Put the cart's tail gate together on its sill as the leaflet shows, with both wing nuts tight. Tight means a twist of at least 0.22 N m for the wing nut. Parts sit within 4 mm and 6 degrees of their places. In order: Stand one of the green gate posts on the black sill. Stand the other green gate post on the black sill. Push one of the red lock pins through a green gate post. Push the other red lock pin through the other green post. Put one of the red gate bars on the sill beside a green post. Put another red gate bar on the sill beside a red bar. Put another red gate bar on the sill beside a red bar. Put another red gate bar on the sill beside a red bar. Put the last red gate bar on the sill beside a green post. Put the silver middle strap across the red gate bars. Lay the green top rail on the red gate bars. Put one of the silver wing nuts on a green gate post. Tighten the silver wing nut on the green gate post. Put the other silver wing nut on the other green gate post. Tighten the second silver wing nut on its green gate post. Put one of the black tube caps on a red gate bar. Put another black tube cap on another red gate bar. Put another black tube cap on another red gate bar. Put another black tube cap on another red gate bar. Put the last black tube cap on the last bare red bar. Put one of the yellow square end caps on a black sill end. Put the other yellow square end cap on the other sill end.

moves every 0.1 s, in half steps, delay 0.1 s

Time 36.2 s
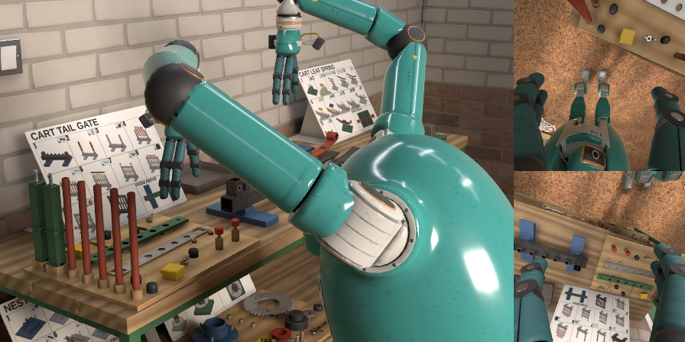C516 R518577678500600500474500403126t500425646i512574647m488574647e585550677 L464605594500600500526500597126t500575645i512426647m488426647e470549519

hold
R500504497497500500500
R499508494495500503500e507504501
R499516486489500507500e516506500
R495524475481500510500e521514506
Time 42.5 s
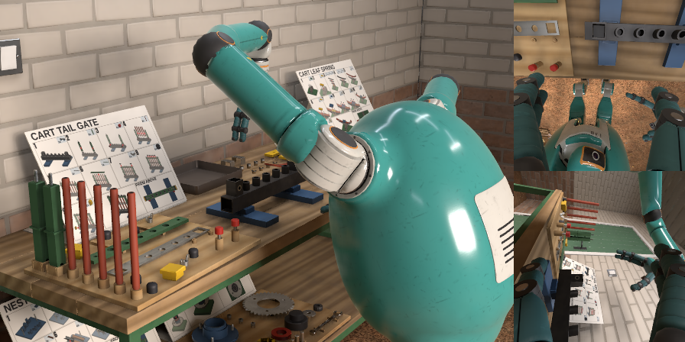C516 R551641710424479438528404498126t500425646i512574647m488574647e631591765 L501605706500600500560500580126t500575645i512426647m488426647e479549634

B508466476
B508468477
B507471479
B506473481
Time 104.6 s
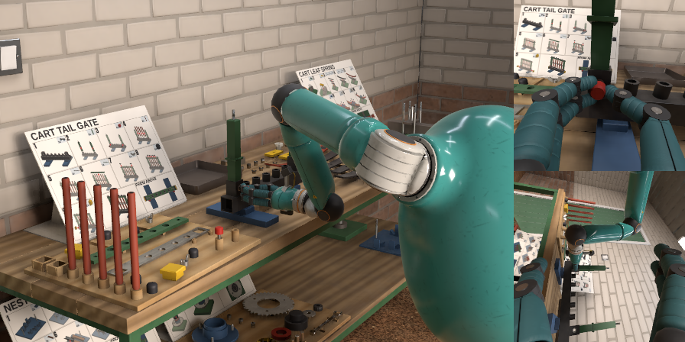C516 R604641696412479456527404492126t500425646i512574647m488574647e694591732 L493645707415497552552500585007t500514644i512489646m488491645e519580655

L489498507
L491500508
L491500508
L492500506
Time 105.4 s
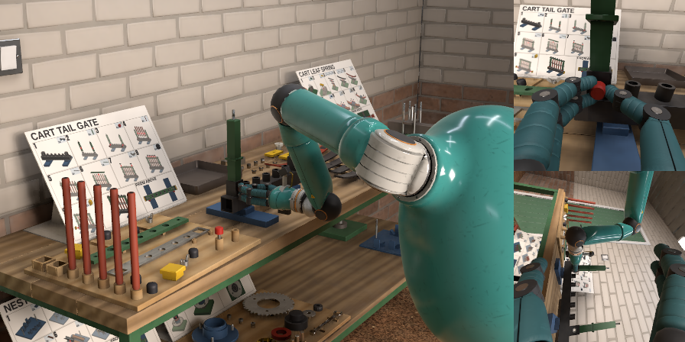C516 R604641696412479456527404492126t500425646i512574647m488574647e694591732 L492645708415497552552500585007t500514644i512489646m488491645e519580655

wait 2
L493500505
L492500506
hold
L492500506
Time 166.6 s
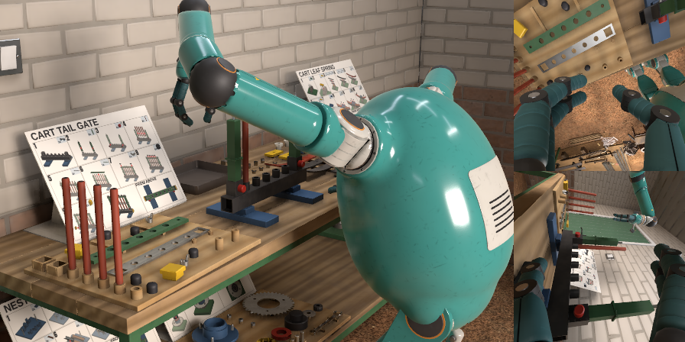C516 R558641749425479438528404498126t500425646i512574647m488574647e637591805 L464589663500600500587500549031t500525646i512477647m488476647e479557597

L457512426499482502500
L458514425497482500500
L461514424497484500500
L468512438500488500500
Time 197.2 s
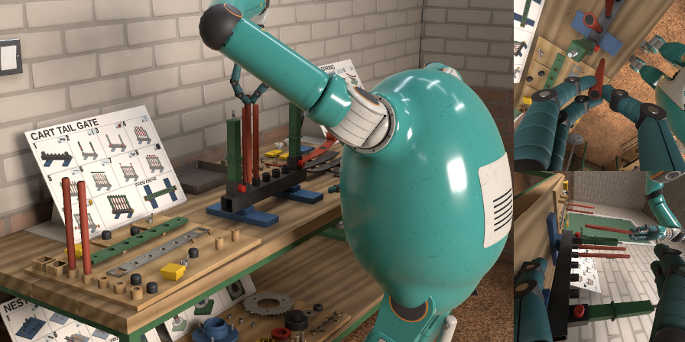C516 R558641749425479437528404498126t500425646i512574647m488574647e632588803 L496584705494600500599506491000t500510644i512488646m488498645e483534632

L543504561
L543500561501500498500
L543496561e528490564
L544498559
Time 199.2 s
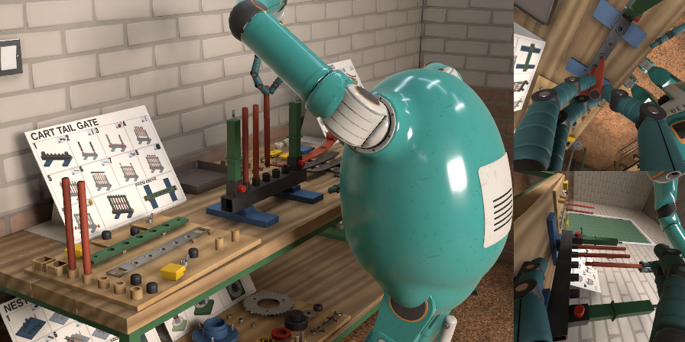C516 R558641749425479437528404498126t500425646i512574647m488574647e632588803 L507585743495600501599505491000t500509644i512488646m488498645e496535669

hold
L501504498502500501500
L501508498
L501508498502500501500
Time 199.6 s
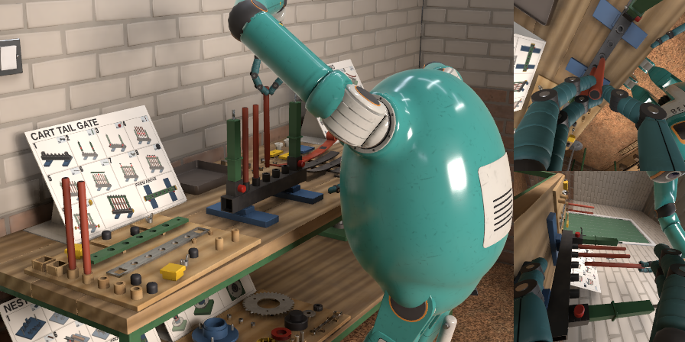C516 R558641749425479437528404498126t500425646i512574647m488574647e632588803 L507586742494600501599506491000t500509644i512488646m488498645e495535669

L500508497502500501500
L500506497
L500506497503500500500
L500506500i500523487m500501500
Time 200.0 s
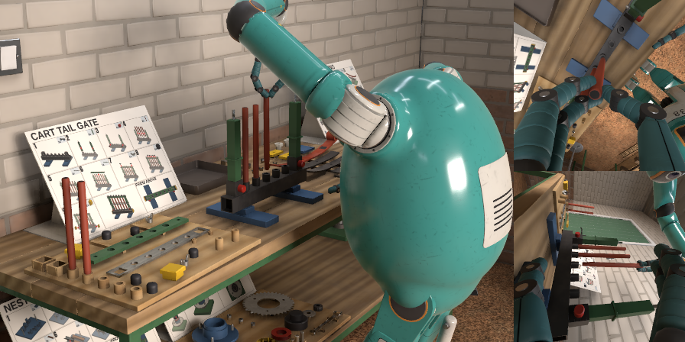C516 R558641749425479437528404498126t500425646i512574647m488574647e632588803 L507588742493600502599507491000t500509644i512488646m488498645e494535668

L500506500502500501500
L500504500
L498502499
hold
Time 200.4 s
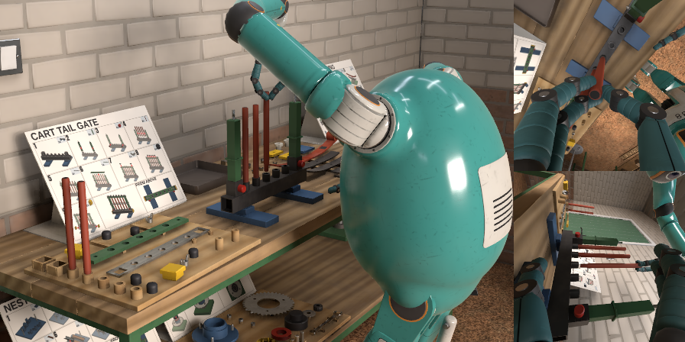C516 R558641749425479437528404498126t500425646i512574647m488574647e632588803 L507589742493600504599507491000t500509644i512488646m488497645e494536667

hold
hold
L501500498
hold
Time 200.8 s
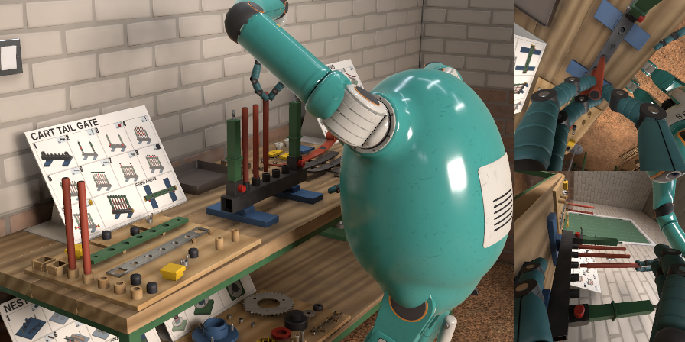C516 R558641749425479437528404498126t500425646i512574647m488574647e632588803 L506589742493600504599507491000t500509644i512488646m488497645e493536667

L501502498
L501504498
L501504498
L500504497
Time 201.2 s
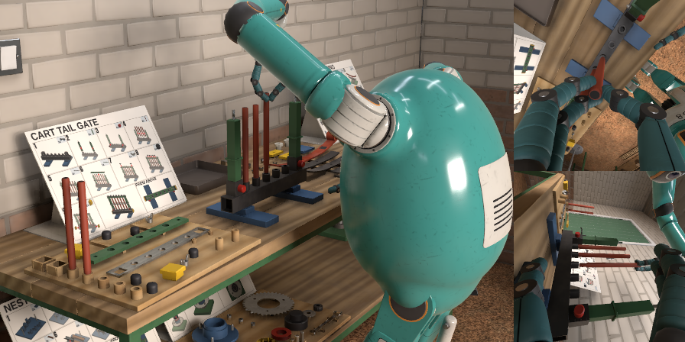C516 R558641749425479437528404498126t500425646i512574647m488574647e632588803 L507590741493600504599507491000t500509644i512488646m488497645e493536667

L500504500
L502506501
L502506501
L500508500
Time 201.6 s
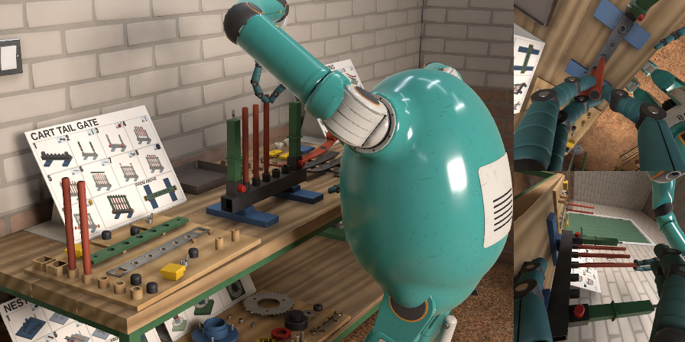C516 R558641749425479437528404498126t500425646i512574647m488574647e632588803 L507591741493600504599507491000t500509644i512488646m488497645e493536667

L500508500
L500510500
L500510500
L500510500
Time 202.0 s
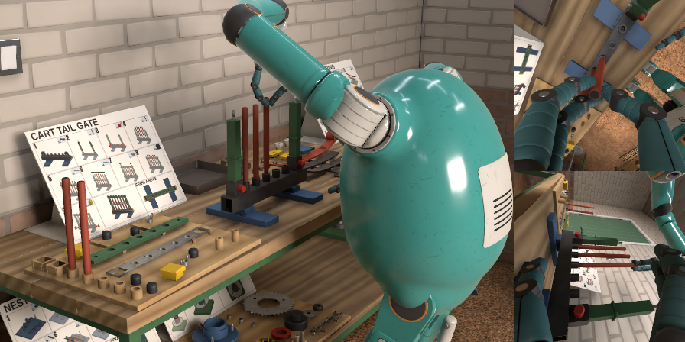C516 R558641749425479437528404498126t500425646i512574647m488574647e632588803 L507594741493600504599507491000t500509644i512488646m488497645e492537667

L498508499
L498508499
L498508499
L501506498i500524487m500500501
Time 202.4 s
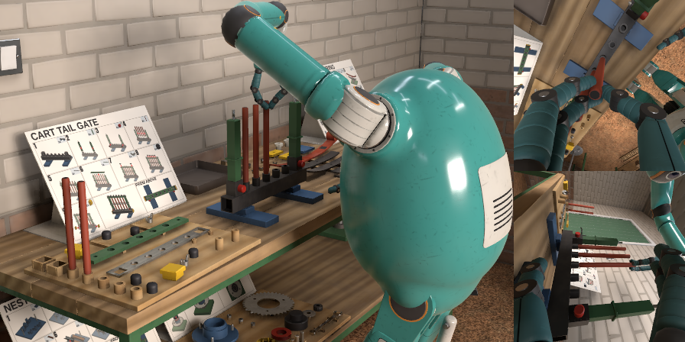C516 R558641749425479437528404498126t500425646i512574647m488574647e632588803 L507596741493600504599507491000t500509644i512488646m488497645e492538667

L501504498
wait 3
L500504500
hold
L500504500
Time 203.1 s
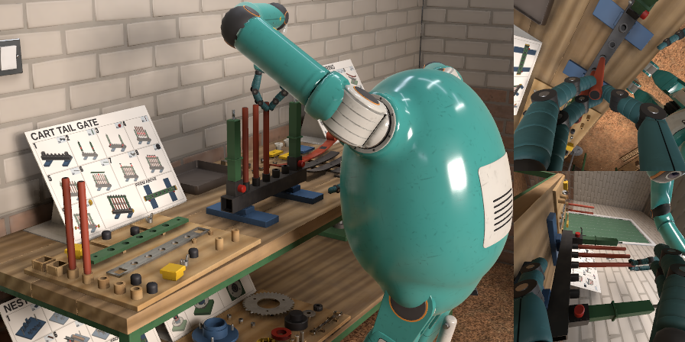C516 R558641749425479437528404498126t500425646i512574647m488574647e632588803 L507596741493600504599507491000t500509644i512488646m488498646e491538666

hold
L500506500
hold
L500506500500500500500
hold
hold
L500500500t500484492i500523488
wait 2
L500500500
hold
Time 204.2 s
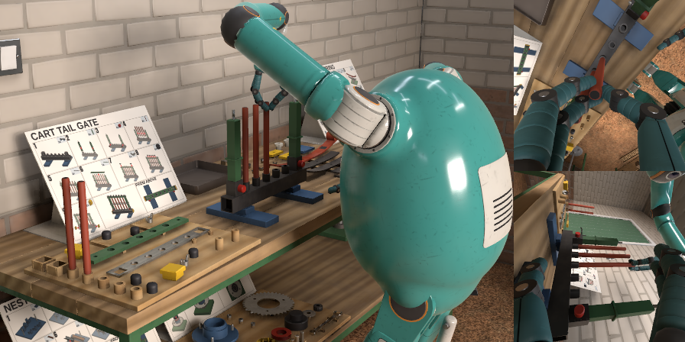C516 R558641749425479437528404498126t500425646i512574647m488574647e632588803 L507596741493600504599508491000t500509644i512488646m488498646e491538667

Li500524487
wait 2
Lt500488495i500517492
Lt500497499i500505498
Lt500501500i500499500m500499500
Lt500502500i500498500m500497500
Lt500503500i500498500m500496500
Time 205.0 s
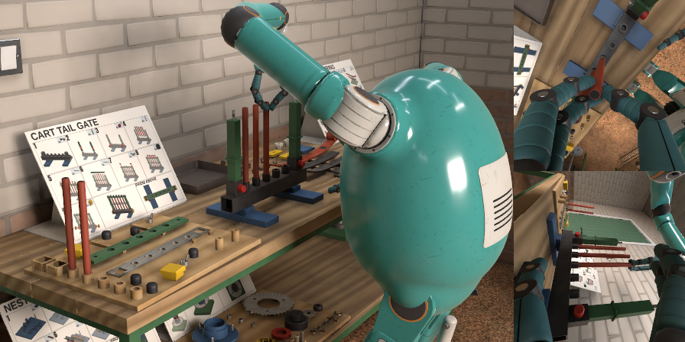C516 R558641749425479437528404498126t500425646i512574647m488574647e632588803 L507596741493600504599507491001t500510644i512486646m488498646e491538667

Lt500504500i500497500m500493501
Lt500512500i500492499m500480500
Li500491499m500481500
Lt500506501i500495500m500488500
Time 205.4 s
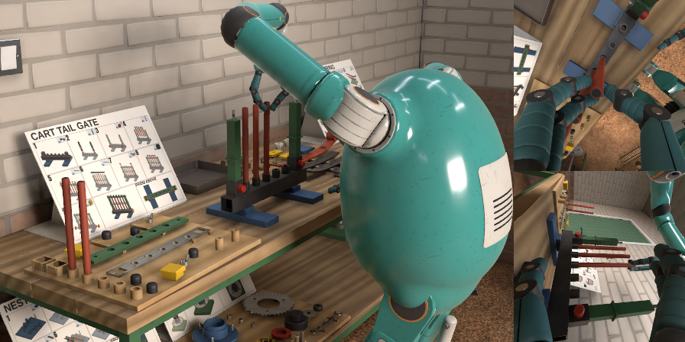C516 R558641749425479437528404498126t500425646i512574647m488574647e632588803 L507596741493600504599508491012t500516645i512482646m488490646e491538667

Li500500501
Lm500500501
Li500502500
hold
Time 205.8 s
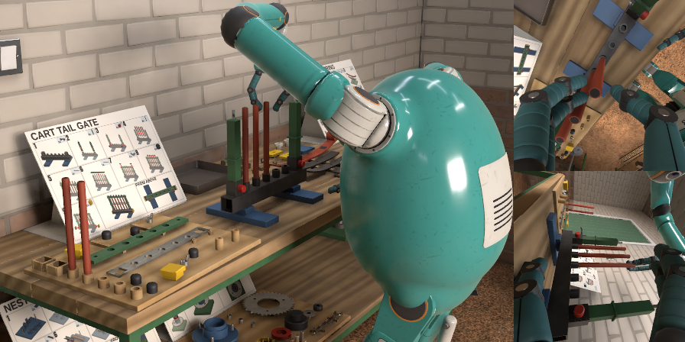C516 R558641749425479437528404498126t500425646i512574647m488574647e632588803 L507596741493600504599508491027t500522645i512478647m488478646e491538667

hold
hold
L500498500
L498492499
L498480499
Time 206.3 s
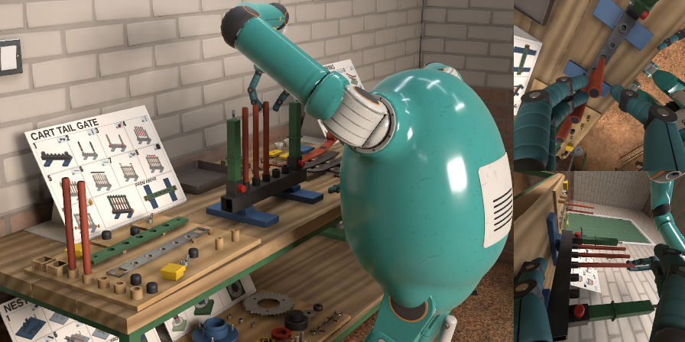C516 R558641749425479437528404498126t500425646i512574647m488574647e632588803 L507596741493600504599508491026t500522646i512479646m488479647e491538666

L498470499t500501500
L494464495500498500500
L487464487500496500500i500499500m500499500
L477470471500492497500
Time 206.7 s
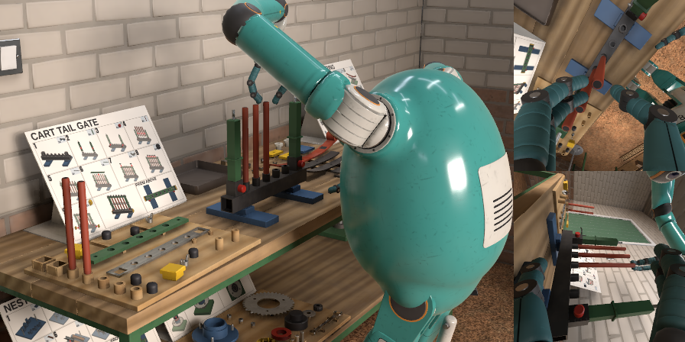C516 R558641749425479437528404498126t500425646i512574647m488574647e632588803 L506590740493600504599508491027t500523646i512479646m488479647e492536666

L467480455500488497500t500501500
L455492438500482497500i500499500
L447498426498480496500t500501500i500499500m500499500e470496426
L442500422498478496500t500501500
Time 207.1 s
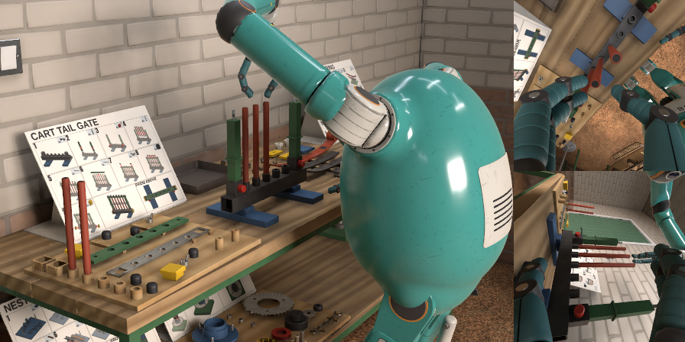C516 R558641749425479437528404498126t500425646i512574647m488574647e632588803 L499586731494600504600506501028t500523646i512478647m488478647e488535656

L441500424498478496500t500501500i500498500m500499500
L439502422498478496500t500501500i500499500m500499500
L437506423497478495500
L435508421498476496500e488510426
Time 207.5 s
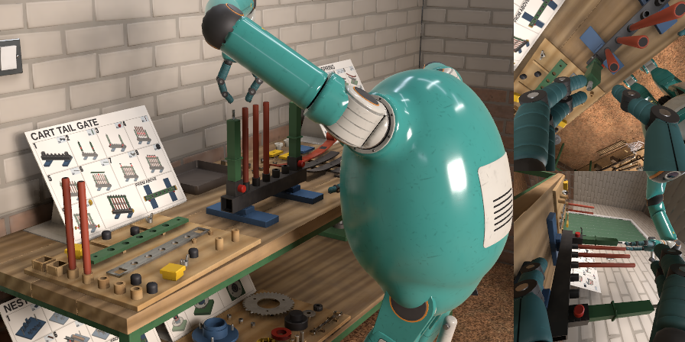C516 R558641749425479437528404498126t500425646i512574647m488574647e632588803 L486586714497600502599503517031t500524646i512477647m488477647e482536639

L439510422498478496500
L442508422498480499500
L442514422497480497500
L439512422498480499500
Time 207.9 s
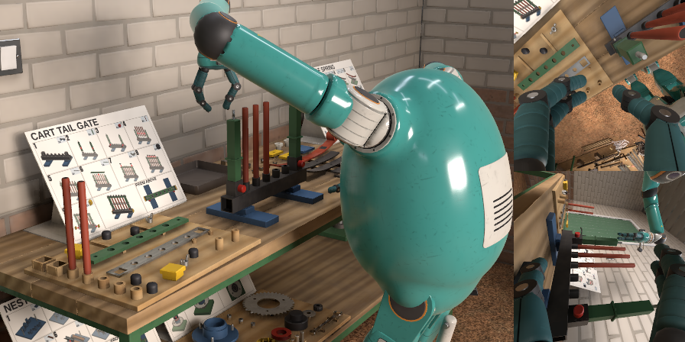C516 R558641749425479437528404498126t500425646i512574647m488574647e632588803 L473588697500600501594500533031t500525646i512476647m488476647e480539622

L436516420500482500500e504516431
L438516421500484500500
L441512424499484502500
L441512424499482502500
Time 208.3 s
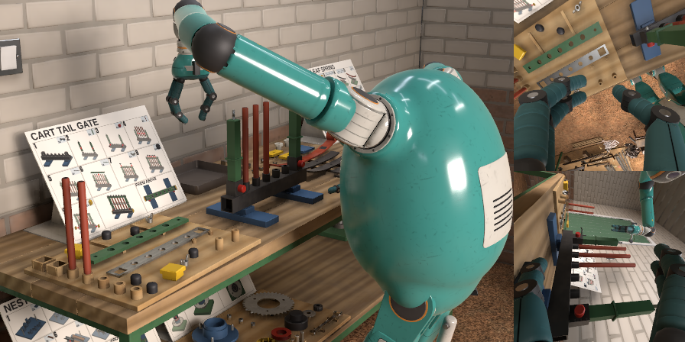C516 R558641749425479437528404498126t500425646i512574647m488574647e632588803 L460591679501600501589499546031t500525646i512476647m488476647e480543608

L443514425500482500500
L445514425500482500500
L447514423500482500500
L444514423499482502500e512510466
